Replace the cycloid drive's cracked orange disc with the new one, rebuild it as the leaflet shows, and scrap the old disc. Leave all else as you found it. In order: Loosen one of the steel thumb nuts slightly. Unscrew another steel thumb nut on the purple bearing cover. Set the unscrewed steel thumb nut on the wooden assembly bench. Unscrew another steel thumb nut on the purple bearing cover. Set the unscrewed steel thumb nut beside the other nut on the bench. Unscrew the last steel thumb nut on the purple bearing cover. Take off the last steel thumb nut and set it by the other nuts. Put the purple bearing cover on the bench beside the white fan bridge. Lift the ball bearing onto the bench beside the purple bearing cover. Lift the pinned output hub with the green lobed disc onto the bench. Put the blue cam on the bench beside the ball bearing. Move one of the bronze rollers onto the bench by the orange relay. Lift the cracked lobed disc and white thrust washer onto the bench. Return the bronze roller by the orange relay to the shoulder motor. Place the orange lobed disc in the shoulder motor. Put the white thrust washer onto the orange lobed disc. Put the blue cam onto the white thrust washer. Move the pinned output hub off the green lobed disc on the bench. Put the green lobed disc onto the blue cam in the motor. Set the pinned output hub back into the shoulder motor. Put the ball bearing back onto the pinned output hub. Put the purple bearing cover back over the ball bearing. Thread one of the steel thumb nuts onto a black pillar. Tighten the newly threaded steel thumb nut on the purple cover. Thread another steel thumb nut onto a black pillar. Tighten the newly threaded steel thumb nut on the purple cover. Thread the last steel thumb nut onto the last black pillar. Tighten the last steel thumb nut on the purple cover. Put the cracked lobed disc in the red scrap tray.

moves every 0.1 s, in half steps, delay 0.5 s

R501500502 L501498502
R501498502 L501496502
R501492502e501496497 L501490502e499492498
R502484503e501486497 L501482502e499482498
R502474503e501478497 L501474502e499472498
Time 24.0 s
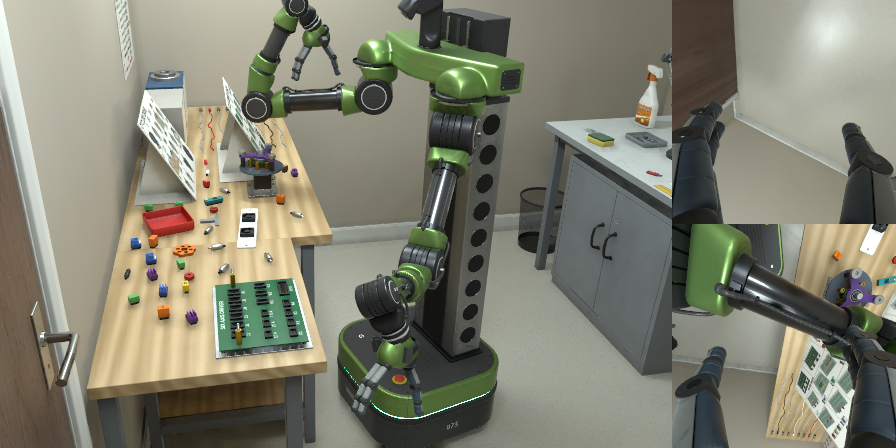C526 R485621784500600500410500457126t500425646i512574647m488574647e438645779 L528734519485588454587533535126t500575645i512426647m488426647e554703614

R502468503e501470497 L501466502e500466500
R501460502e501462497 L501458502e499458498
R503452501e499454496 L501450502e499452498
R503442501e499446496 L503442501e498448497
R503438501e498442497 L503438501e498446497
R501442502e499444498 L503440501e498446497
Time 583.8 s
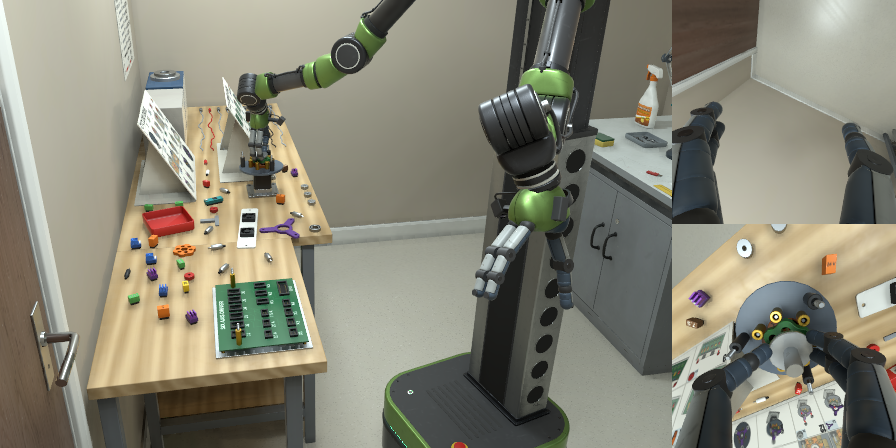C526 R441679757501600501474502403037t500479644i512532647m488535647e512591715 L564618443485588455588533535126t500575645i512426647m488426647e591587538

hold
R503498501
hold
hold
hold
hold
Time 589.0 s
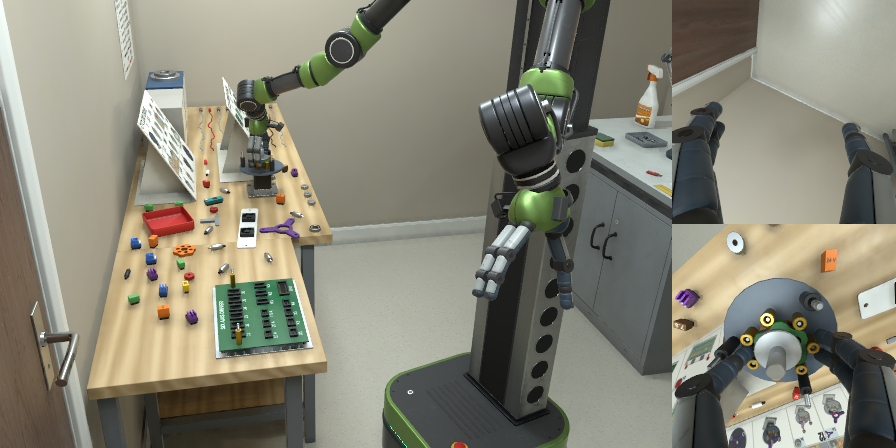C526 R440684756500600501475501403065t500458646i512540647m488541646e508587715 L564618443485588455588533535126t500575645i512426647m488426647e591587538

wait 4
Rt500504500i500495500m500495500
Rt500505500
Rt500505500i500495500m500495500
Rt500505500i500501500m500501500
Rt500505500m500501500
Rt500505500
Rt500505500
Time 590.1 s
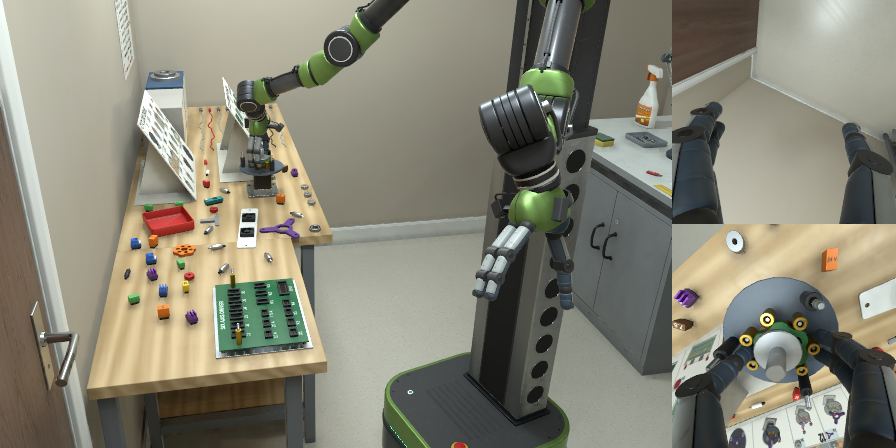C526 R440684756500600501475501403064t500459646i512540647m488540646e507587716 L564618443485588455588533535126t500575645i512426647m488426647e591587538

Rt500505500
Rt500506500
hold
Rt500506499
R502500496t500507499
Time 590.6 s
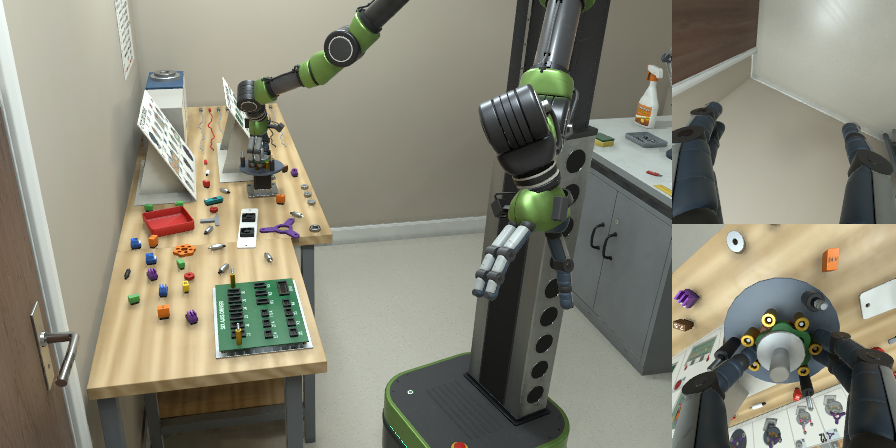C526 R440684756500600501474501403056t500466646i512539647m488539647e507587716 L564618443485588455588533535126t500575645i512426647m488426647e591587538

hold
hold
Rt500503499
Rt500505499i500497500m500497500
Rt500510497i500494499m500494499
Rt500514496i500490499m500490499
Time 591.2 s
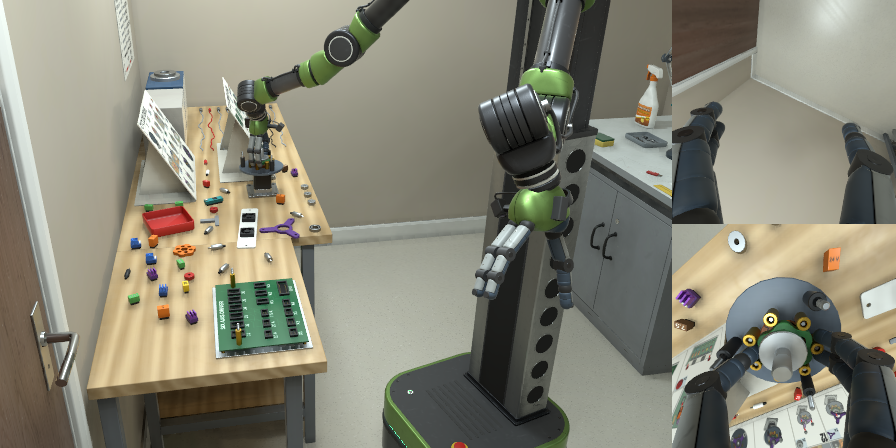C526 R440684757500600501474501403056t500467646i512540647m488540647e507586716 L564617443485588455588533535126t500575645i512426647m488426647e591587538

Rt500515496i500491499m500491499
Rt500515497i500491499m500491499
hold
Rt500518496
hold
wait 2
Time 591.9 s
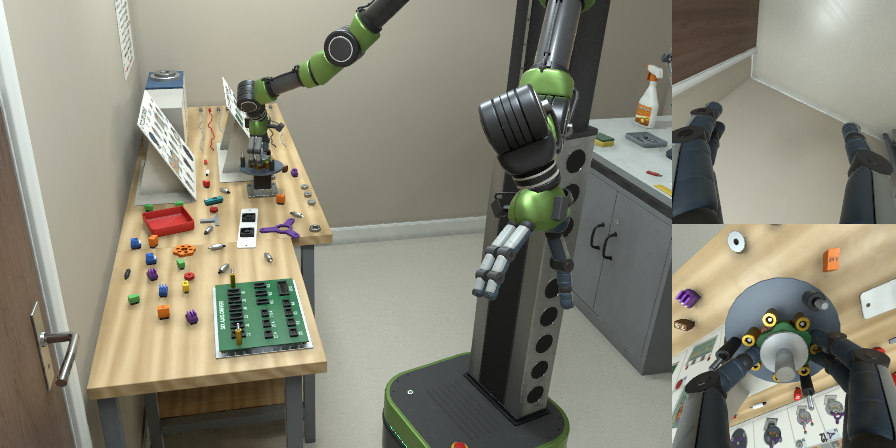C526 R440684757500600501474501403047t500471645i512535646m488534646e507587716 L564617443485588454588533535126t500575645i512426647m488426647e591587538

hold
hold
hold
hold
hold
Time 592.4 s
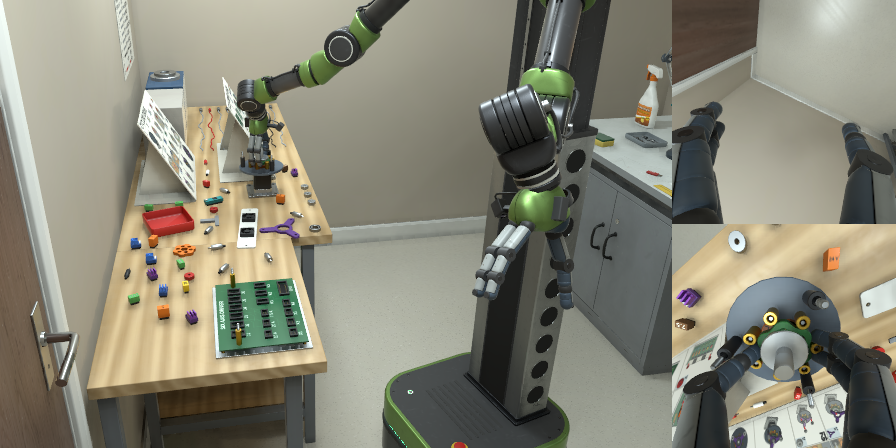C526 R440684757500600501474501403052t500468645i512537647m488537646e507586716 L564618443485588455588533535126t500575645i512426647m488426647e590587538

hold
hold
R502500496
R502498496
R502498496502500499500
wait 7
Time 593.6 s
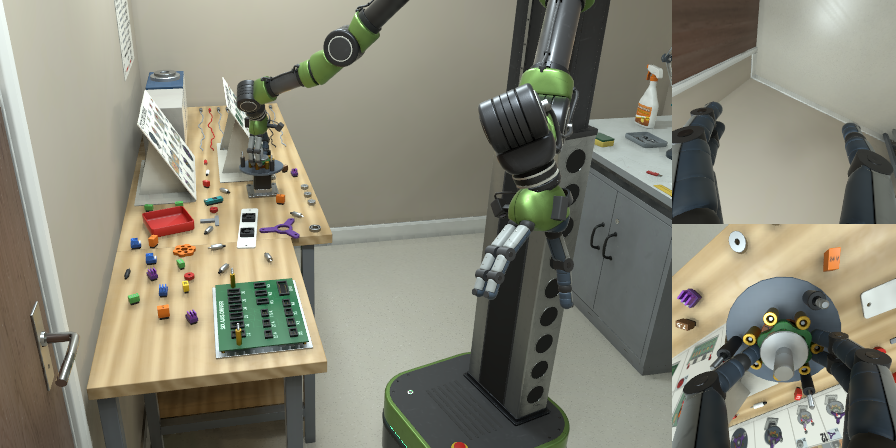C526 R440684757501600502474502403052t500468645i512537647m488537646e507586716 L564617443485588454588533535126t500575645i512426647m488426647e591587538

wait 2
R503496498
hold
R504496499
R503498498
R503500498i500489498
R503502501t500511498i500491499m500491499
R503500501
R504498502t500510498i500492499m500492499
Rm500491499
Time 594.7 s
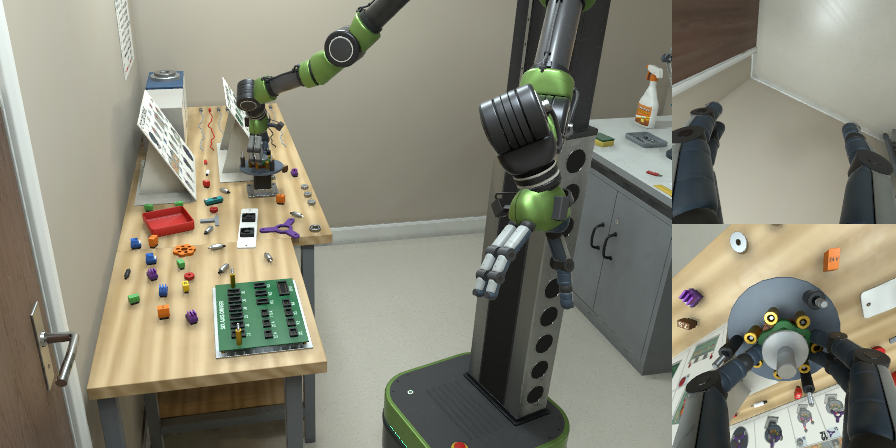C526 R440683757501600502474502403049t500470645i512537647m488536646e507587716 L564617443485588455588533535126t500575645i512426647m488426647e591587538

hold
hold
hold
hold
hold
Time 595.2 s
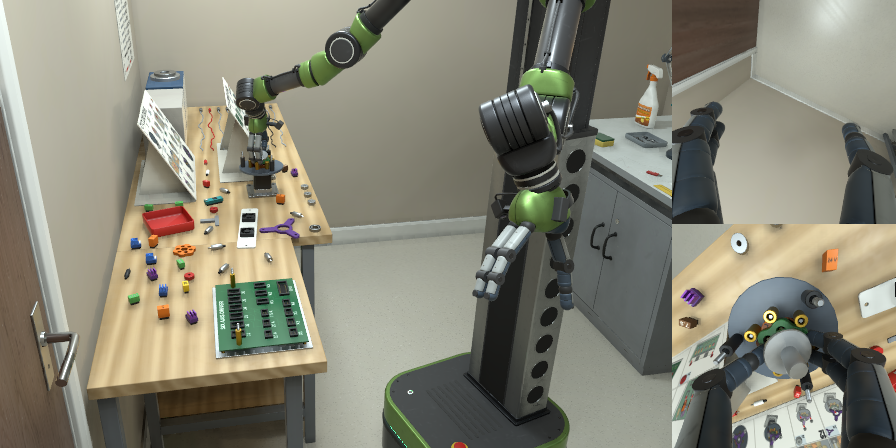C526 R440682756501600502475502403035t500479644i512531646m488530646e508588715 L564618443485588455588533535126t500575645i512426647m488426647e591587538

hold
hold
hold
hold
hold
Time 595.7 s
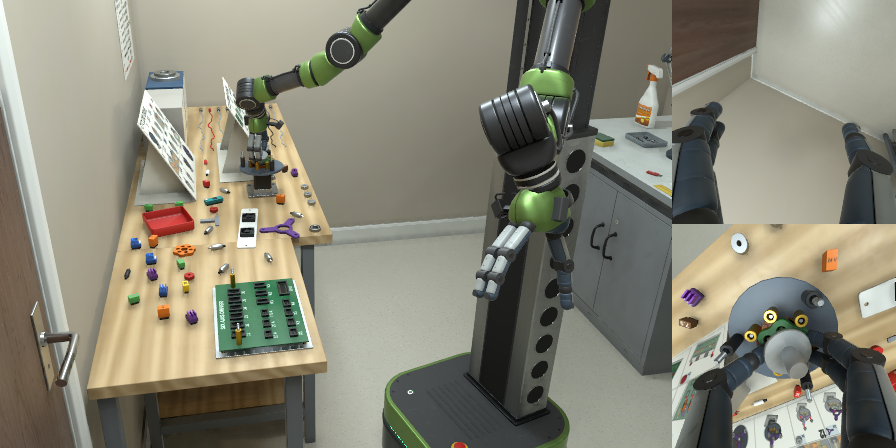C526 R440682757501600502474502403034t500479644i512531646m488530646e508588715 L564618443485588455588533535126t500575645i512426647m488426647e591587538

hold
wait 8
R506498501
hold
R507496503
R507494503
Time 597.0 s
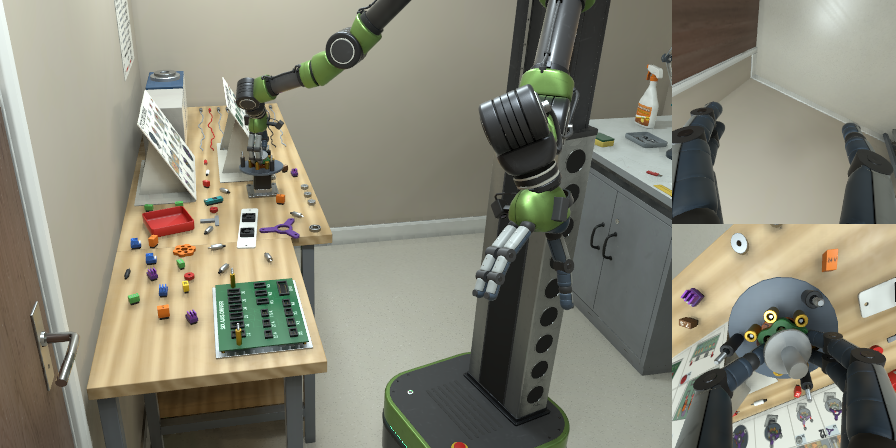C526 R440682757501600502474502403034t500479644i512531646m488530646e508588715 L564618443485588455588533535126t500575645i512426647m488426647e591587538

hold
R507494503
R507494503
hold
R505494504
hold
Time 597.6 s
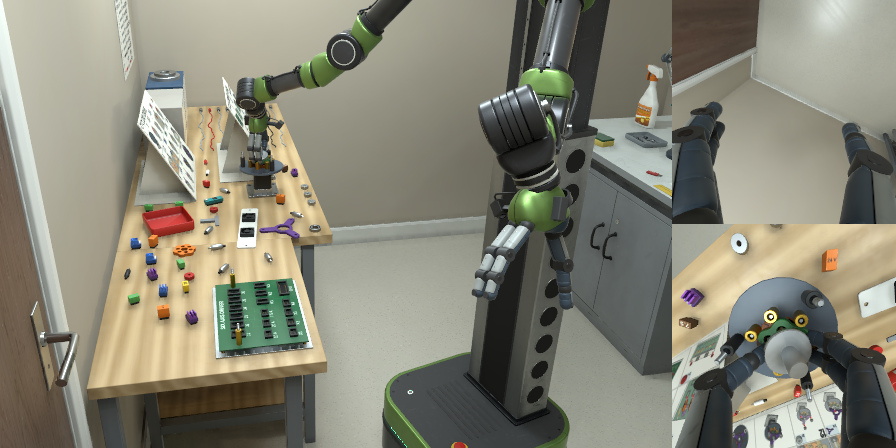C526 R440682757501600502474502403034t500479644i512531646m488530646e509589715 L564618443485588455588533535126t500575645i512426647m488426647e591587538

hold
hold
hold
hold
hold
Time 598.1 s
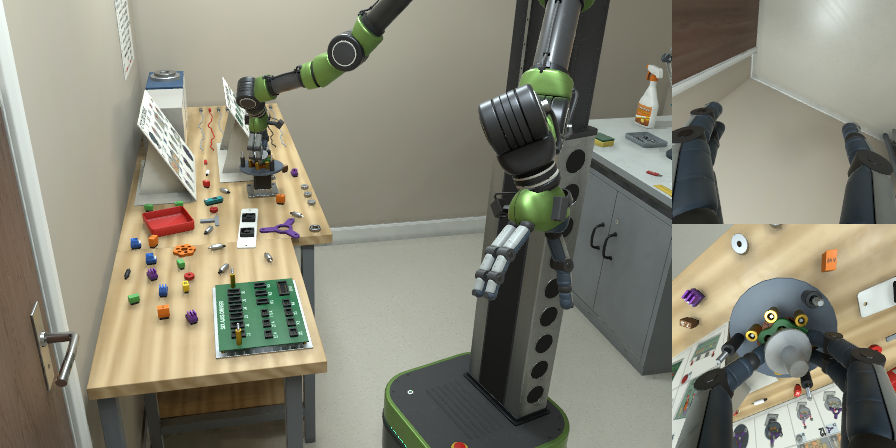C526 R440682757500600502474502403034t500479644i512531646m488530646e510589715 L564618443485588455588533535126t500575645i512426647m488426647e591587538

hold
Rt500495500i500499500m500499500
Rt500493500i500499500m500499500
Ri500499500m500499500
Rt500492500
Rt500491501
Rt500489502
hold
R504498502t500503500
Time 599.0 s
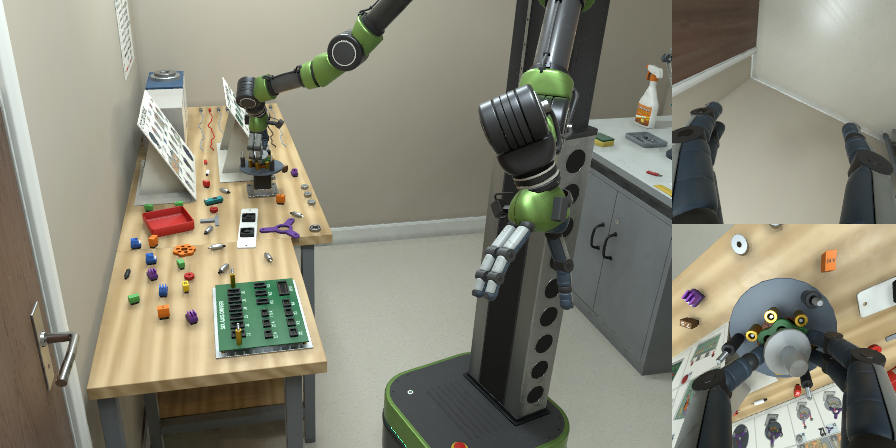C526 R440681757501600501474501403036t500478644i512531647m488531646e510589715 L564618443485588455588533535126t500575645i512426647m488426647e591587538

Rt500506500
Rt500510499
Rt500512497m500496499
Rt500513497
Rt500507498m500498500
